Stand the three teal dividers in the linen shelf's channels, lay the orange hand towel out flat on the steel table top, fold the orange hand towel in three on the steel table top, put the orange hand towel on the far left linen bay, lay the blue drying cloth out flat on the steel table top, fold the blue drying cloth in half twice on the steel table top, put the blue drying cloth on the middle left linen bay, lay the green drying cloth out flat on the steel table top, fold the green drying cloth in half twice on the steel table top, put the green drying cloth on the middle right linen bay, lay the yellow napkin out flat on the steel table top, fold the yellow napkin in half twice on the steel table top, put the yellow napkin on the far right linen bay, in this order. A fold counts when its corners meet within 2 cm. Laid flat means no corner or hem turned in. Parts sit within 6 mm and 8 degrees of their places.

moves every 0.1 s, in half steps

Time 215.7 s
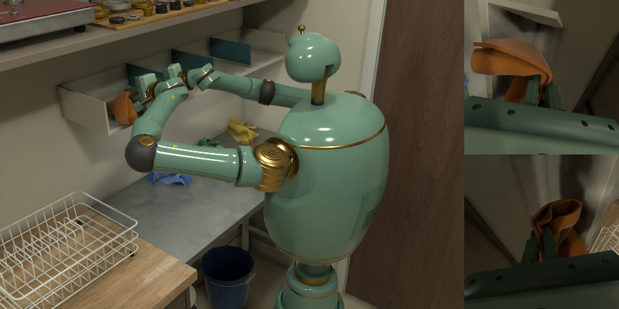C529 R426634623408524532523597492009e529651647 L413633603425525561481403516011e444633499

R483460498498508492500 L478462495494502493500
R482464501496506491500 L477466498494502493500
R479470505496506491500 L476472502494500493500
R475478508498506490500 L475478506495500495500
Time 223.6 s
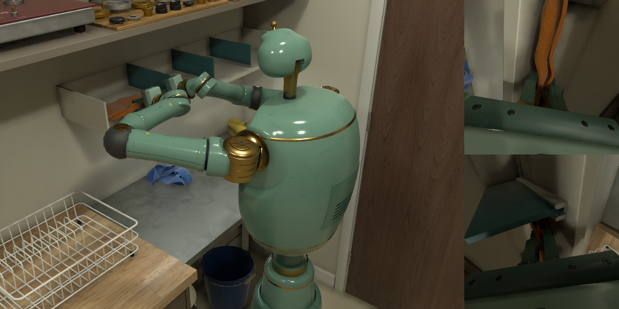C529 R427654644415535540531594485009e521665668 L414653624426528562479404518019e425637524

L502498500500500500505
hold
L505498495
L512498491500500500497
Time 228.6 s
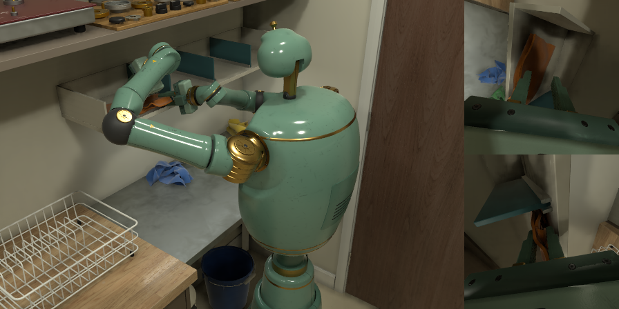C529 R434654640412523541521597490021e524670669 L416633604440564548450423540036e429621512

R511500493 Le504494499
R507500496500500502496
R507500496
hold
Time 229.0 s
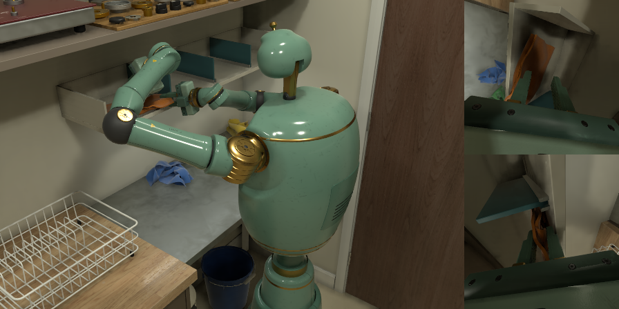C529 R435654639411521541519598491019e524670670 L416633604440564548450423540036e429620512

hold
hold
hold
hold
R500498500500500500493
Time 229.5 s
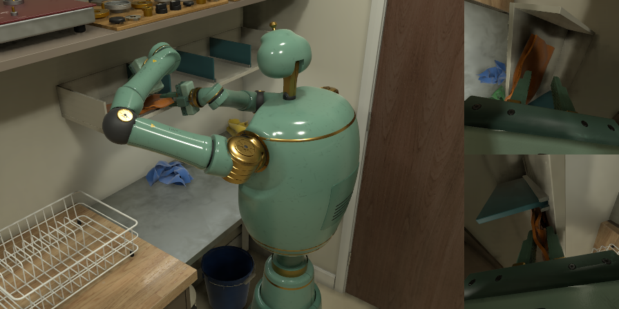C529 R435654639411521541519598491019e524670670 L416633604440564548450423540036e429621512

hold
hold
hold
R501500498500500502494
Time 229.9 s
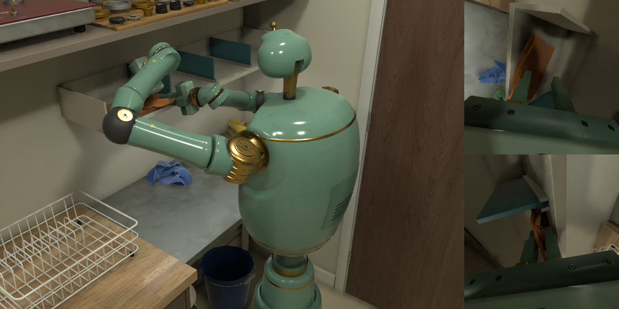C529 R435654639411521541519598491010e524670670 L416633604440564548450423540036e429621512

hold
R500500500
hold
R500498500500500500495
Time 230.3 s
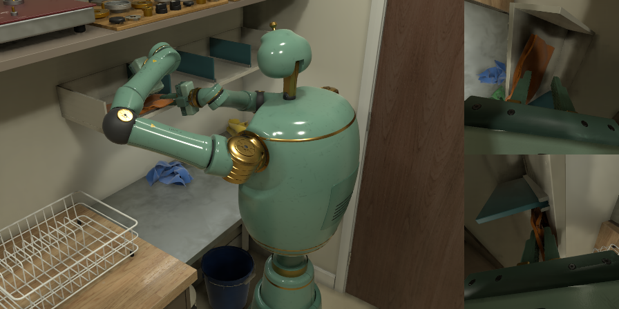C529 R435654639411521541518598491009e524670670 L416633604440564548450423540036e429621512

R500498500
hold
hold
R499500502500500498500 L497500505500500498503
R497500503499500496500 L494502510500502498493
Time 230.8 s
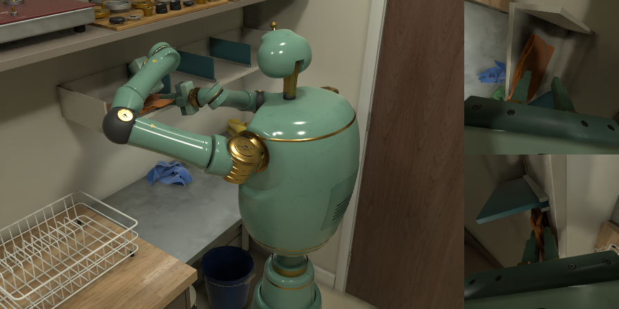C529 R435654639411521541519598491009e524670670 L416633604440564547449424540038e429621512

R493498504499500496500 L491506515498506500500
R489498505499500494500 L488510518498508500488
R489498507496500493500 L487512520500510498500
R489498507496500493500 L485512522500512498494
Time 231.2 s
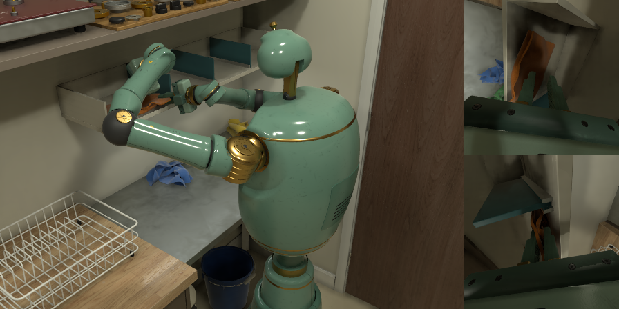C529 R433654640412526541523597489009e523668669 L413635608443566550451425544022e428623514

R489500507496500493500 L486512524498512499500
R491500506496500493500 L486514526498510499496
R491500506 L488516526500506498500
R489500507 L489516523502504500497
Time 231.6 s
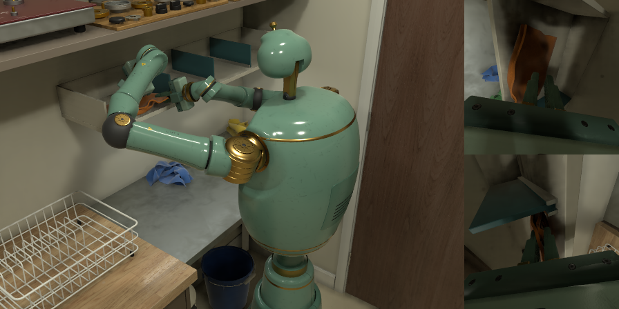C529 R430654642414530540527595487009e522667669 L410639614448567553453426548012e427627518

R489500507 L489516521
R491498506 L489516521
R491500506500500498500 L491518521
R491500506 L491518521500500500492
